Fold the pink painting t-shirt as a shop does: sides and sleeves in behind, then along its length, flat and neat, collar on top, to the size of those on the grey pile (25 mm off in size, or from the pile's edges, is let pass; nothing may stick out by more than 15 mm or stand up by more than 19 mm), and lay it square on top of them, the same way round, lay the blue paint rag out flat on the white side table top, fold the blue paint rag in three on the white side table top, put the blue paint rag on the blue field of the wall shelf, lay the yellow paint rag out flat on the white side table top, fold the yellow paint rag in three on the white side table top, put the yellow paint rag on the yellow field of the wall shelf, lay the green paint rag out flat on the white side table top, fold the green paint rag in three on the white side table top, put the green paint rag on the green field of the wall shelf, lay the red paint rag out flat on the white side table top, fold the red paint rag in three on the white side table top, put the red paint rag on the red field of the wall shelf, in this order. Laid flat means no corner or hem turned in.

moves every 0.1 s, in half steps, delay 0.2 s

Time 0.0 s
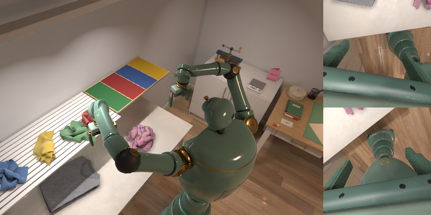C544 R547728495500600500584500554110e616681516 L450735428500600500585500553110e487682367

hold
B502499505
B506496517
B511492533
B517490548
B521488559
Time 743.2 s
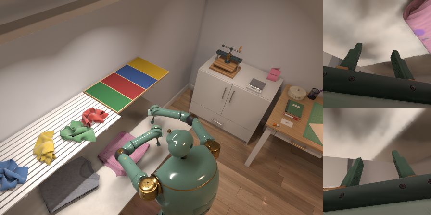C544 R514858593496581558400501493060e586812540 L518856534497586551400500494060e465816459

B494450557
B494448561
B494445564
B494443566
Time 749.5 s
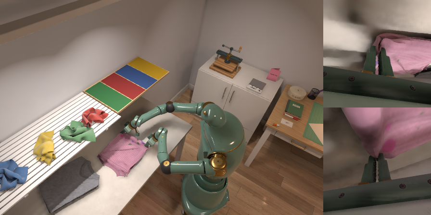C544 R452870550441580512455480413006e546820580 L502869520448585509453480414007e539820443

R500490500 L500490500
hold
hold
hold
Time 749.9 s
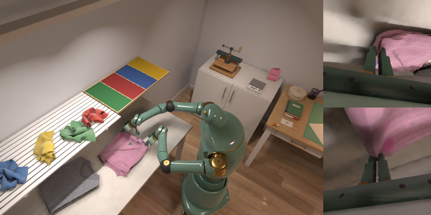C544 R452867550441580512455480413006e546819581 L502866520448585509453481414007e538817443

R502496499501500502497 L502498499
L502496499
R502494499 L502494499
R500494500 L502494499
R501494502 L502494499
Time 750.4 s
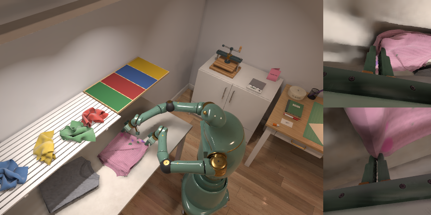C544 R452866549441580513455480413005e546819581 L502866520448585509453481414007e538817443

R504492502 L502492503
R517478516504504500500 L512482511504504500500
R531464530511508498500 L523468521512510500500
R532460532512510497500 L524462523513510499500
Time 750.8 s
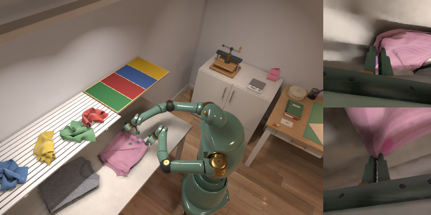C544 R453864551441579514454481413005e546818583 L503864521448585511452482414007e538816443

R528464530512510497500 L522462520511508498500
R524466527510508496500e503476520 L518464517509508499500
R525464529510508496500 L519462516509508499500
R527462528511510498500 L519462516508508497500
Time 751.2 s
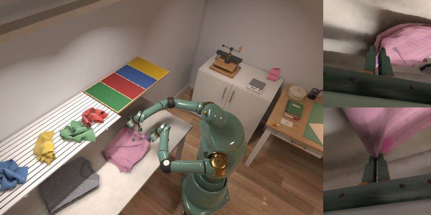C544 R459856557443579524448489415005e548813588 L507856526450584522446490416007e537814441

R526462526511510498500 L519462516509508499500
R525464525510508496500 L521462518509508499500
R525464525510508496500 L519464519511508498500
R520470521509508499500 L517472516508506497500
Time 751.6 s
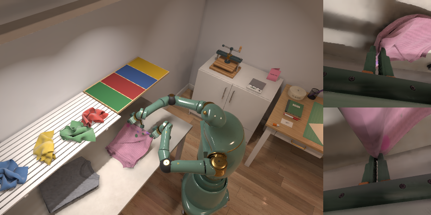C544 R464849562446578533443495418005e548810591 L511849529452583529442495419007e537812441

R514480515506506499500 L510480508504504500500
R507490507 L505488504
R504496502
hold
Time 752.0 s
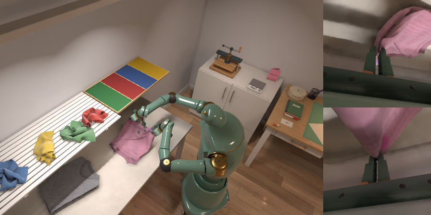C544 R467843566449577539440500420005e549807594 L513843532454582535438499421007e537810441

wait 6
B494504500
B482511500
B471519500
B465526498
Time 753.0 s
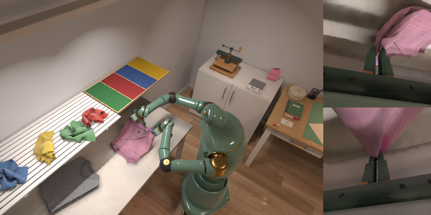C544 R469844565449577539440500420005e552807591 L515844531454582535439499421007e540810438

B464528496
B470521500
B481512501
hold
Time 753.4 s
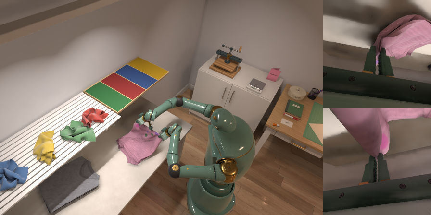C544 R484843554449576539439500420005e567807581 L530843519454582535438499421007e554810428

L498502504
hold
hold
hold
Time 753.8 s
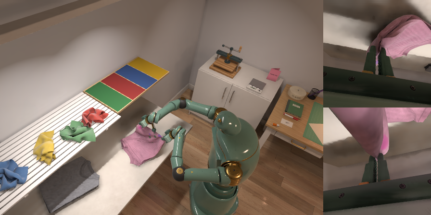C544 R487844553449577539439500420005e569807580 L533843518454582535438499421007e556810427

hold
hold
hold
hold
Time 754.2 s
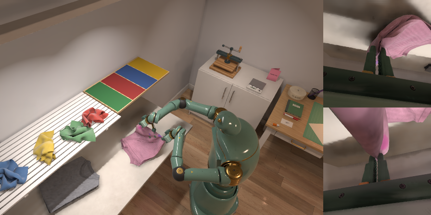C544 R487843552449577539440500420005e569807580 L533843518454582535438499421007e556810427

R505488504 L504488502
R506476510500502500500 L508476505500502500500
R512462516499502498500 L511462510499502498500
R515452521499502498500 L511452514499502498500
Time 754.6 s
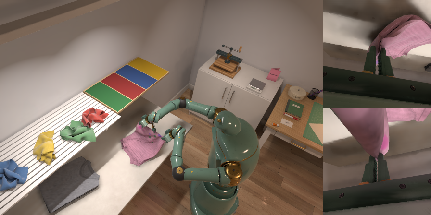C544 R487842553449577539439500420005e569807580 L533842518454582535438499421007e556809427

R517446523499504498500 L512444516499504498500
R518446522499504498500 L512444516
R517446520499504498500 L512446516499502498500
R517444520 L513444518499504498500
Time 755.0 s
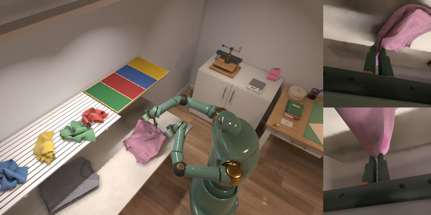C544 R491830558451578539438500422005e571801585 L536830521456583535437499423007e556800431

R515444521499504498500 L515446517
R515444521 L516448518499502498500
R515446521499504498500 L515446517499502498500
R517446520499504498500 L513446518499504498500
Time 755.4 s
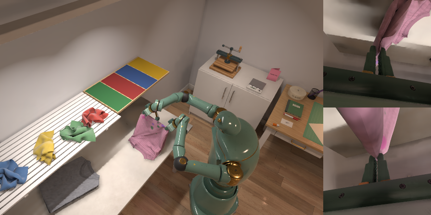C544 R494820562452578539436500423005e573796587 L538820525457583535435499424007e557793435

R517446520 L512446516
R515446521499502498500 L515446517499504498500
R514446519499504498500 L515446517
R514444519499504498500 L515444517
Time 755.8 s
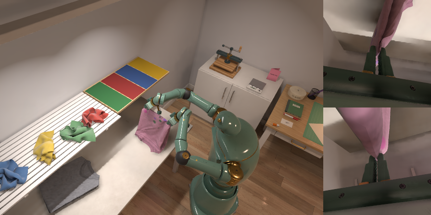C544 R497807567454579540435500424005e575788589 L541807529460584535433499425007e559783441

R515444521499504498500 L514444515500502500500
R515444521499504498500 L515446517499504498500
R518446522 L512446516499504498500
R517448520499502498500 L511448514
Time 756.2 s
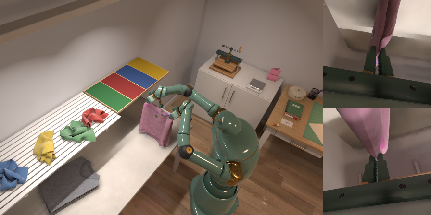C544 R500797571456580540433500426005e577783589 L543796532461585535432499426007e562777444

R515458517 L511458510500502500500
R510472508502502499500 L507472507500502500500
R505484504 L503486505
R503494501500502500500
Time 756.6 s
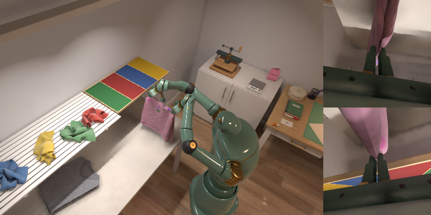C544 R503787575457581540432500427005e579777590 L546787535462585536431500428007e566770449

L502498499
hold
hold
hold
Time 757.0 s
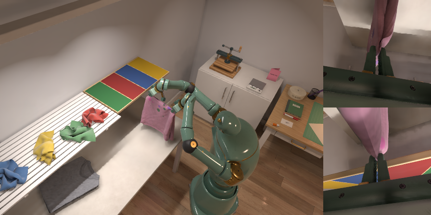C544 R504786575458581540431500427005e579776590 L546786536462585536431500428007e567769450

L502498499
hold
hold
hold
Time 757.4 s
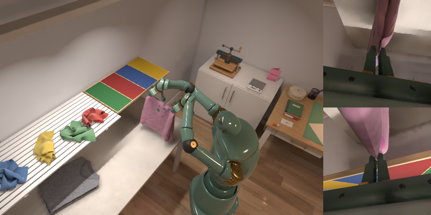C544 R504786575458581540431500427005e579776590 L546786536462585536431500428007e567769450

hold
hold
hold
hold
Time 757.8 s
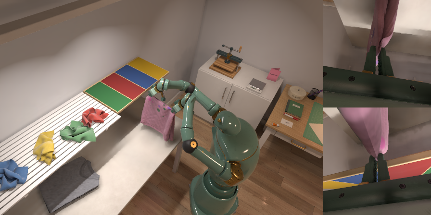C544 R504786575458581540431500427005e579776590 L546786536462585536431500428007e567769450

hold
hold
hold
hold
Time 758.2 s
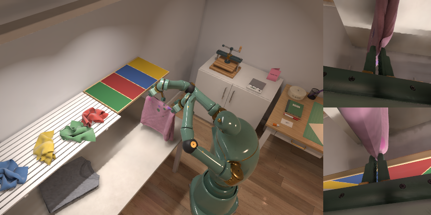C544 R504786575458581540431500427005e579776590 L546786535462585536431500428007e567769450

hold
R496506486499500503500 L494504487498500501500
R489514471 L486512471
R479522452498498504500 L478524450497500502500
R474530439496498505500 L473532437496500505500
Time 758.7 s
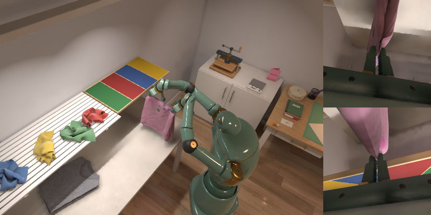C544 R503786574457581540431499427005e579776589 L545786535462585535431499428007e567769449

R471534435495498508500 L469534435496498505500
R471536438495498508500 L468536437496498505500
R469538446495498508500 L467540443496500505500
R468542452495498508500 L464542447494500506500
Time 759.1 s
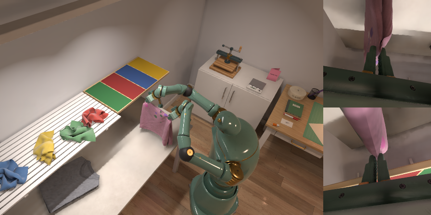C544 R498793562454580538432495426005e574779584 L539793522459585533431495427007e561774437

R464544454494500509500 L462546451494500506500
R464546457494500509500 L462548451494500506500
R464548457494498509500 L459548450494502506500
R465546458494500509500 L457546454495502508500
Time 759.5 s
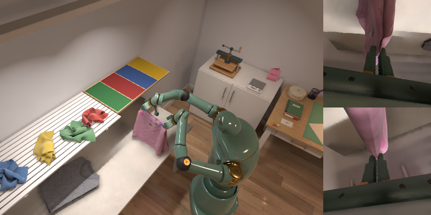C544 R489804550449579534433488427005e568787575 L530804509455584530432489428007e557785424

R464548461494500509500 L456546456495502508500
R463550464494500509500 L457548458494502509500
R462550465494502509500 L457550461494502509500
R463548467494502509500 L456550464494502509500
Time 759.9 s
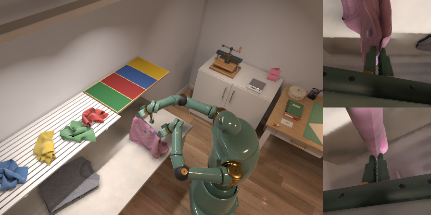C544 R481815541444577530434481427004e564794569 L520814499451583528431483429007e556795416

R462548469494502509500 L453548463495502508500e502552477
R461550472492502510500 L452548461495504508500
R462550469492502510500 L454548460493504507500
R464548468492502510500 L455546462491502508500
